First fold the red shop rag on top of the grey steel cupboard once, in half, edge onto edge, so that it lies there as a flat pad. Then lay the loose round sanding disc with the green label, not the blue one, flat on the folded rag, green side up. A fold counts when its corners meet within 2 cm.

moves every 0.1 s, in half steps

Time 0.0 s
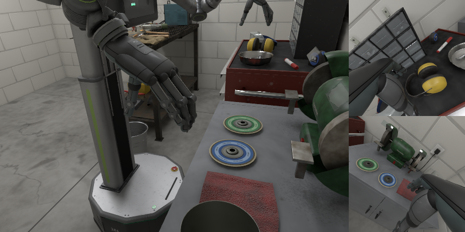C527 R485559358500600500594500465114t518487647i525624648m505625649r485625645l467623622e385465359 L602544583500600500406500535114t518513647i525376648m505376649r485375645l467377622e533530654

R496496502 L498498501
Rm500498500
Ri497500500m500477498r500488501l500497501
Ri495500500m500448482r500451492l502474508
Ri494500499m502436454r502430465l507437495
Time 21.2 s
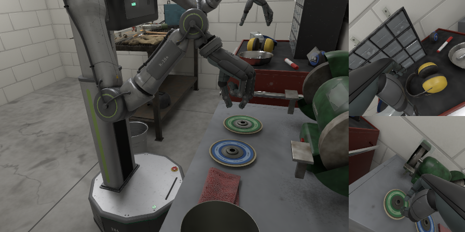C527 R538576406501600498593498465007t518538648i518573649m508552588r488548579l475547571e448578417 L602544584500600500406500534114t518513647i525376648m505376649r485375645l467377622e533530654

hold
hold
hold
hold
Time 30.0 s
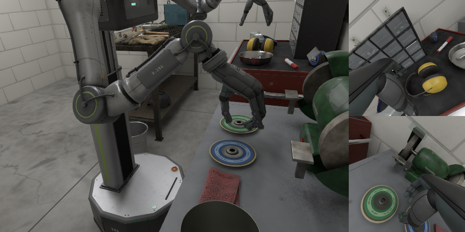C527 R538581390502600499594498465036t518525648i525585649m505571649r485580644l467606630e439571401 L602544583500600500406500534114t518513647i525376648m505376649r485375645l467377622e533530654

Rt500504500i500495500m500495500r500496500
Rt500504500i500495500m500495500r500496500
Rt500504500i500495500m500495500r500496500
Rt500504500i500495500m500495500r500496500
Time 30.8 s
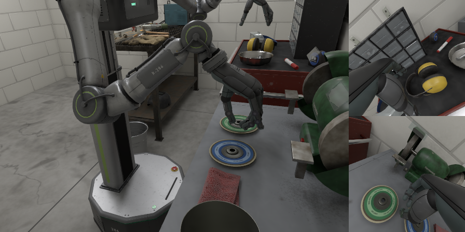C527 R538581390502600499594498466015t518534648i525573649m505561649r485569645l467606630e439571401 L602544583500600500406500534114t518513647i525376648m505376649r485375645l467377622e533530654

Rt499504500i500495500r500495500
Rt499504500i500495500r500495500
Rt500504500i500495500r500495500
Rt500504500i500495500
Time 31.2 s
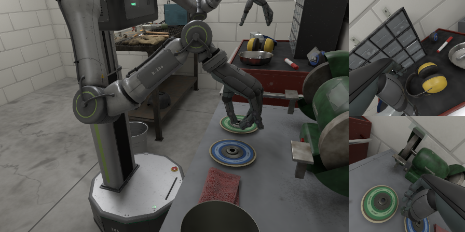C527 R538581390502600499594498466007t518539648i525566649m505561649r485563645l467606630e439571401 L602544583500600500406500534114t518513647i525376648m505376649r485375645l467377622e533530654

Rt500504500i500494500
R499496503t500502500i500504500m500509500r500508500l499480503
R502490517t500497500i500511500m500512500r500507500l502472501
R507484537t500493500i500514500m500514500r499511501l502478499
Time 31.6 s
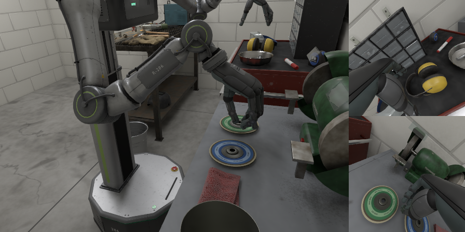C527 R538581391502600499594498465008t518541648i525567649m505568649r485567645l466587634e440571401 L602544583500600500406500534114t518513647i525376648m505376649r485375645l467377622e533530654

R513488558t500490500i500512500m500512500r500510500l501496496
R515492571t500489500i500511500m500511500r500510499l499507498
R514496569t500489500i500511500m500511500r501510499l499510499
R512498556t500489500i500511500m500511500r500512500l500510500
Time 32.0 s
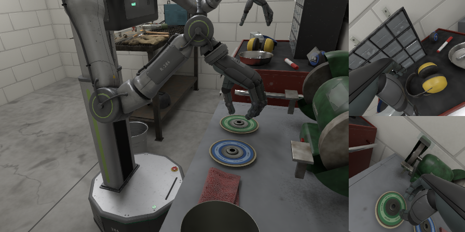C527 R541579400502600499594498465033t518530648i525581649m505581649r485578644l467584630e447576413 L602544583500600500406500534114t518513647i525376648m505376649r485375645l467377622e533530654

R506498535t500489500i500511500m500511500r500514501l500510500
Rt500489500i500510500m500511500r500515500l501508500
Rt500489500i500510500m500511500r500514500l500510500
R497500499t500489500i500511500m500511500r500512500l500512500
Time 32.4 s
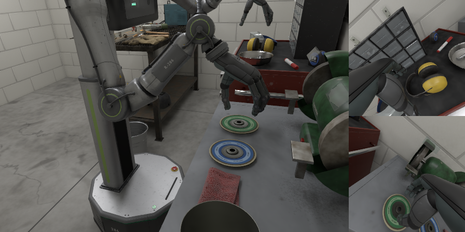C527 R542579406502600499594498465061t518517648i525595650m505596649r485595645l468597630e450578419 L602544584500600500406500535114t518513647i525376648m505376649r485375645l467377622e533530654

Rt500488500i500511500m500511500r500511500l500509499
Rt500488500i500511500m500510500r500511500l501507498
Rt500489500i500511500m500510500r500511500l500508497
Rt500489500i500511500m500511500r500511500l500509496
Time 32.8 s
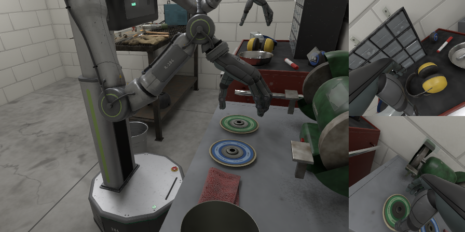C527 R542579406502600499594498466090t518502648i525610650m505609649r485610645l468609629e450578419 L602544584500600500406500534114t518513647i525376648m505376649r485375645l467377622e533530654

Rt500489500i500509500m500511500r500510500l499509496
Rt500490499i500508499m500511500r500510499l499510495
Rt500490497i500509497m500510498r500510498l499510494
Rt500492496i500509496m500509497r500509497l500508495
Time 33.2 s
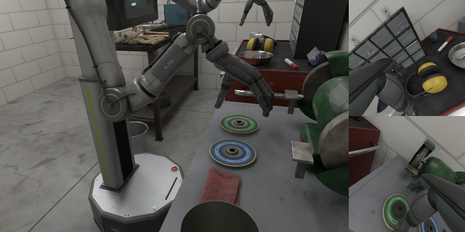C527 R542579406502600499594498466114t517486646i525624649m505625649r485626644l466623622e450578419 L602544584500600500406500534114t518513647i525376648m505376649r485375645l467377622e533530654

Ri500509496m500505497l500505497
R496506502
R495520503
R493534504502502499500
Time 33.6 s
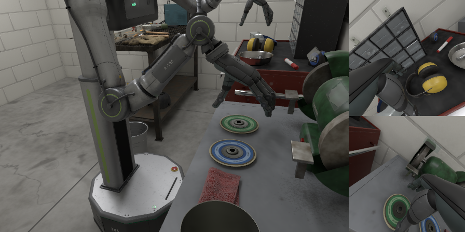C527 R542581407502600499594498466114t517482644i525627647m504630646r485631642l466629619e449579420 L602544584500600500406500534114t518513647i525376648m505376649r485375645l467377622e533530654

R495538503
R496536502
R500534500500500500500
R502530499
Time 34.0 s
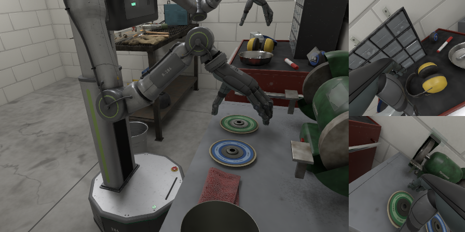C527 R542587407502600500594499465114t517481644i525628647m504630646r485631642l466628619e446581424 L602544584500600500406500534114t518513647i525376648m505376649r485375645l467377622e533530654

R503528496
R503522496
hold
hold
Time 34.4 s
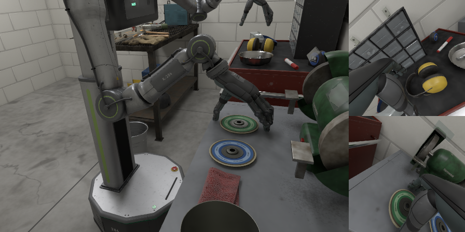C527 R543592407501600500594499465114t517481644i525628647m504630646r485631642l466628619e445582426 L602544584500600500406500534114t518513647i525376648m505376649r485375645l467377622e533530654

hold
Rt501501501i500495502m500499501r500497501l500494504
Rt501504503i500492502m500496503r500494503l501492505
Rt500505503m500495503
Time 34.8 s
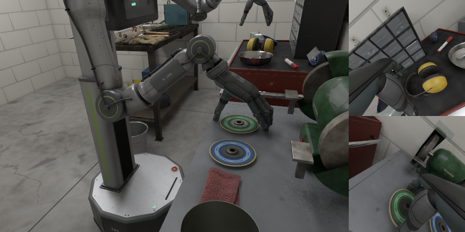C527 R543592407502600500594498465114t518483645i525621649m504628648r485627644l467622623e445582426 L602544584500600500406500535114t518513647i525376648m505376649r485375645l467377622e533530654

Rt500506502i500496500m500495502r500495502l500496502
Rt500507502i500495500m500493501r500495500l500496502
Ri500495500r500495500l500498501
Rt500503501i500495500r500495500l500502499
Rt500498499i500500501m500495500r500495500
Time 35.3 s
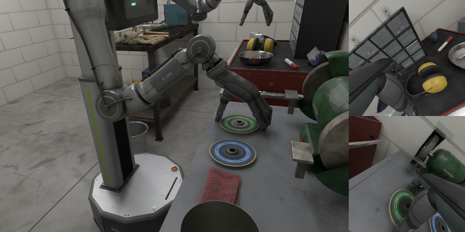C527 R543591407502600500594498465114t518488647i525616649m504623649r485620645l467619625e445582426 L602544584500600500406500534114t518513647i525376648m505376649r485375645l467377622e533530654

Ri500501500m500494500r500495500l500502499
Rm500494500r500495500
Ri500501500m500494501r500495500
Rm500493501r500495500
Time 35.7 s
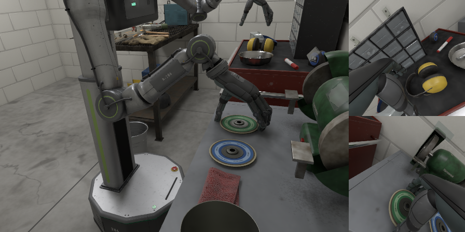C527 R543592407502600500594498465114t518486646i525617649m505619648r485614645l467621624e445582426 L602544584500600500406500534114t518513647i525376648m505376649r485375645l467377622e533530654

Rr500495500l500499500
Rm500494500r500495500
Rt500510502i500499500m500499500r500502500l500498501
Rt500516504i500496501m500498501l500496502
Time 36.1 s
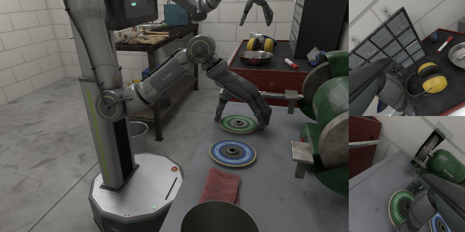C527 R543591407502600499594498465112t518486646i525617649m505616649r485610644l467619624e445582426 L602544584500600500406500534114t518513647i525376648m505376649r485375645l467377622e533530654

Rt500520504i500494501m500497501r500502500l500494503
Rt499518503i500494501m500494500r500497500
Rt499516503
hold
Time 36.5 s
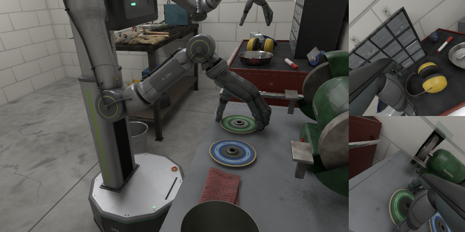C527 R543591407502600500594498465108t518491647i525616650m504618649r485612644l467614627e445582426 L602544584500600500406500535114t518513647i525376648m505376649r485375645l467377622e533530654

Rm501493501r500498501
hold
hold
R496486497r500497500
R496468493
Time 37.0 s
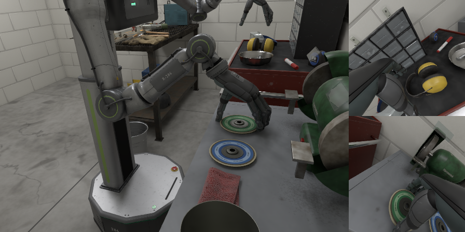C527 R543591407501600500594499465108t518491648i525616650m505618649r485611645l467613627e445582425 L602544584500600500406500534114t518513647i525376648m505376649r485375645l467377622e533530654

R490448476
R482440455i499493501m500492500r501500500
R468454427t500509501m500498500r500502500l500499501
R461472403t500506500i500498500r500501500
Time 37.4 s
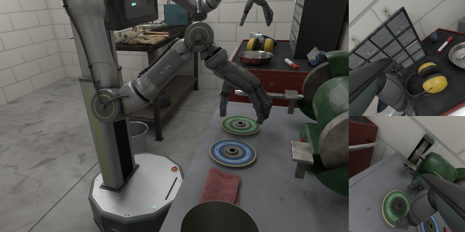C527 R540582400502600499594498465086t518506650i525610651m505611649r486610645l467613627e445577412 L602544584500600500406500534114t518513647i525376648m505376649r485375645l467377622e533530654

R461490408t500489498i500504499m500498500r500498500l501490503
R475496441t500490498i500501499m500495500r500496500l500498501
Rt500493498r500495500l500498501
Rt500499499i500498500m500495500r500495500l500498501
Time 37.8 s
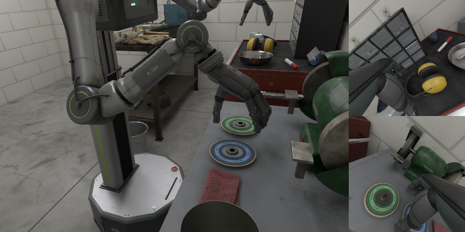C527 R536581388502600500594499465091t518500649i525611650m505607649r485607645l467610629e436570398 L602544583500600500406500534114t518513647i525376648m505376649r485375645l467377622e533530654

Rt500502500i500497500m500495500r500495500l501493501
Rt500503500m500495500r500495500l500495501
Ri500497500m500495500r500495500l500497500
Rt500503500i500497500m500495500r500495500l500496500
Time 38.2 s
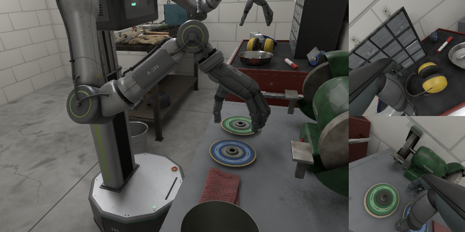C527 R536581388501600500594499465085t518502648i525608650m505602649r485601645l467603630e436570398 L602544584500600500406500534114t518513647i525376648m505376649r485375645l467377622e533530654

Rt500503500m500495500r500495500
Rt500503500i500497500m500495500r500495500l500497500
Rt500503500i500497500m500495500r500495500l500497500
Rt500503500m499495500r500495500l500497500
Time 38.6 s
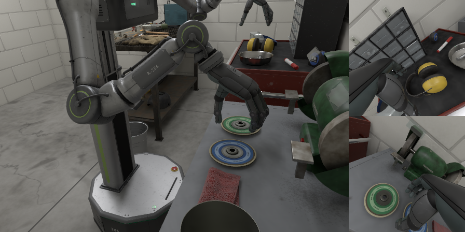C527 R536581388502600500594499465076t518506648i525604650m505595649r485594645l467598630e436570398 L602544583500600500406500534114t518513647i525376648m505376649r485375645l467377622e533530654

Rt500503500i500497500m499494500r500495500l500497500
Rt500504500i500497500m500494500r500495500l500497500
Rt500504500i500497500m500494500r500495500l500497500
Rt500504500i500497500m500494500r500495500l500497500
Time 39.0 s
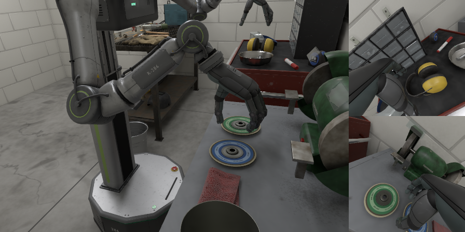C527 R536581388502600500594499465066t518510648i525600650m505587649r485588645l467593630e436570398 L602544583500600500406500534114t518513647i525376648m505376649r485375645l467377622e533530654

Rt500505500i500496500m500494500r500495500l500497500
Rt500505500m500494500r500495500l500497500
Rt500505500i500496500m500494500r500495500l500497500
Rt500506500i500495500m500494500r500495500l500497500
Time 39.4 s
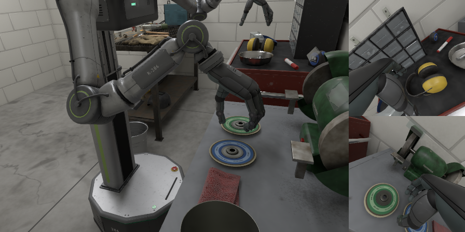C527 R536581388502600500594499465056t518515648i525597650m505580649r485582645l467590630e436570398 L602544583500600500406500534114t518513647i525376648m505376649r485375645l467377622e533530654

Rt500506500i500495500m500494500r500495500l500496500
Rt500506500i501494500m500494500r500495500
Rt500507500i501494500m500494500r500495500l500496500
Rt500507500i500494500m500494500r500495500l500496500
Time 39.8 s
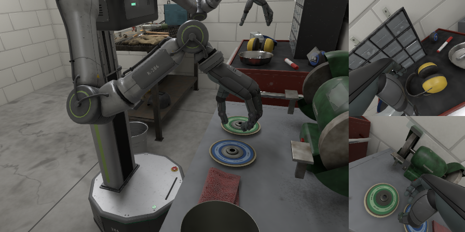C527 R536581388502600500594499465039t518523648i525589650m505572650r485575645l467585630e436570398 L602544583500600500406500534114t518513647i525376648m505376649r485375645l467377622e533530654

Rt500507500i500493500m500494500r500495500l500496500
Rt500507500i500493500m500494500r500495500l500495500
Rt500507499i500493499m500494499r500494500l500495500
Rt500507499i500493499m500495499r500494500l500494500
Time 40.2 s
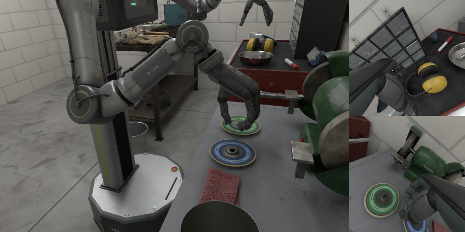C527 R536581388502600500594499465025t518531648i525581650m505565650r485569645l467580630e436570398 L602544583500600500406500534114t518513647i525376648m505376649r485375645l467377622e533530654

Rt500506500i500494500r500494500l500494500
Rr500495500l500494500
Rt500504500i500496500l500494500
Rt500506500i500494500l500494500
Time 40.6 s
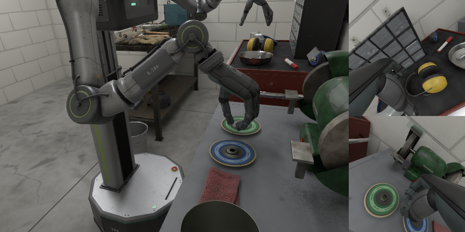C527 R536581388502600500594499465012t518538648i525574649m505561649r485562645l467572630e436570398 L602544583500600500406500534114t518513647i525376648m505376649r485375645l467377622e533530654

Rt500506500l500494500
Rt500505500i500495500l500494499
R498498501t500501500i500499500m500508501r500509500l500503500
R504498513t499496500i500504500m500511501l500509500
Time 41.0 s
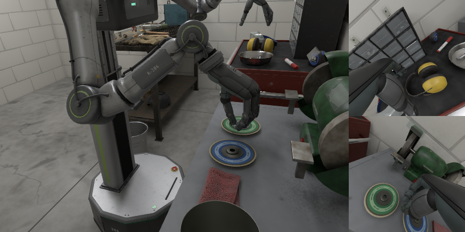C527 R536581388501600500594499465004t518544648i525568649m505563649r485563645l467566630e436570398 L602544583500600500406500534114t518513647i525376648m505376649r485375645l467377622e533530654

R512500530t499492500i500508500m500513500r500514500l500512500
R517500543t500489500i500510500m500512500r500512500l500508500
R520500550t500489500i500511500m500511500r500513500l501510500
R521500552t500489500i500511500m500511500r500511500l501512500
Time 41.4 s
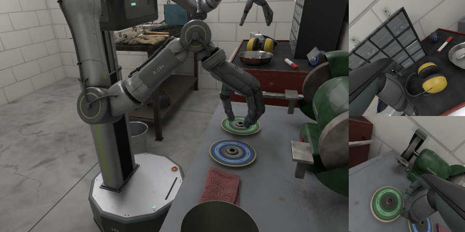C527 R539581395502600500594498465029t518533648i525579649m505579649r485580645l467579630e441574405 L602544583500600500406500534114t518513647i525376648m505376649r485375645l467377622e533530654

R520502550t500489500i500511500m500511500r500511500l501513500
R516508541t500488500i500511500m500511500r500511500l500513500
R512514532t500488500i500511500m500511500r500511500l500510500
R508518521t500488500i500511500m500511500r500511500l500510500
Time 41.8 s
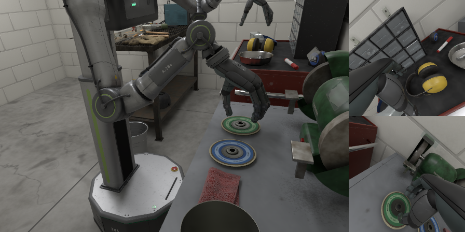C527 R542583402502600500594498465057t518519648i525593649m505593649r485594645l467596630e447578416 L602544584500600500406500535114t518513647i525376648m505376649r485375645l467377622e533530654

R504520512t500489500i500511500m500511500r500511500l500511499
R500522504t500489500i500510500m500511500r500511500
R499522503t500489500i500510500m500511500r500511500l500507498
R498522501t500489500i500510500m500511500r500510500l500508497
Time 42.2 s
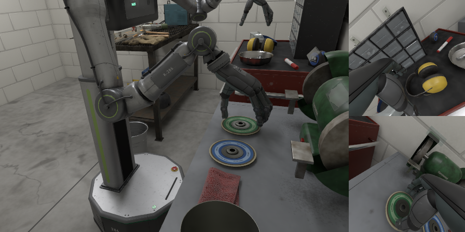C527 R543587404501600500594499465085t517504648i525607650m504608649r485608645l467608629e447579420 L602544583500600500406500534114t518513647i525376648m505376649r485375645l467377622e533530654

R497522499t500489500i500511500m500510500r500510499l500509496
R496522497t500489500i500509500m500510500r500510499l500509496
R497520499t501490498i500510498m500510499r500510499l500509496
R497516499t501487496i500510497m500511498r500511498l499510494
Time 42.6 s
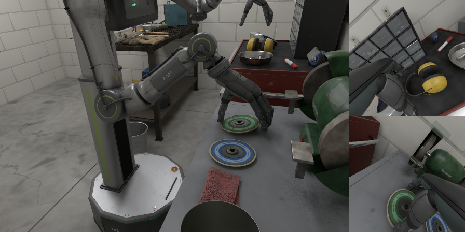C527 R543590404501600500594499465111t518491648i525621649m504621649r485622644l467620624e445580422 L602544584500600500406500534114t518513647i525376648m505376649r485375645l467377622e533530654

Rt501486495i500509496m500509497r500509497l500508495
Rt501488494l500506496
Rt500492496r500503499
Rt502496497
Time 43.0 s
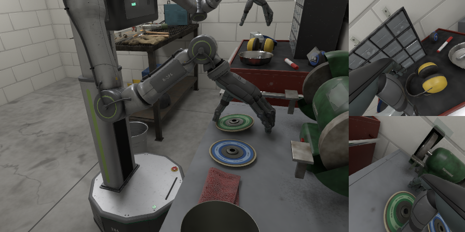C527 R543592404501600500594499465114t518477642i525629645m504630646r485631642l467628619e445581423 L602544584500600500406500534114t518513647i525376648m505376649r485375645l467377622e533530654

Rt498500499
Rt501501500
Rt500502501
Rt504503501
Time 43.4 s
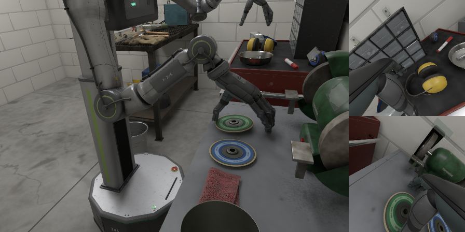C527 R543592404501600500594499465114t519476641i525629645m504630646r485631642l467628619e445581423 L602544584500600500406500535114t518513647i525376648m505376649r485375645l467377622e533530654

Rt502504502
R496492500t500504502
R494482501t499504502
R487478504t498504501
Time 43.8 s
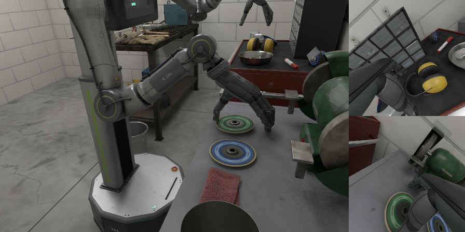C527 R543590405501600500594499465114t520480643i525629645m504630646r485631642l467628619e445581422 L602544584500600500406500535114t518513647i525376648m505376649r485375645l467377622e533530654

R478486509497498499500
R476498510t498500501
R479508508
R487514504t499499500
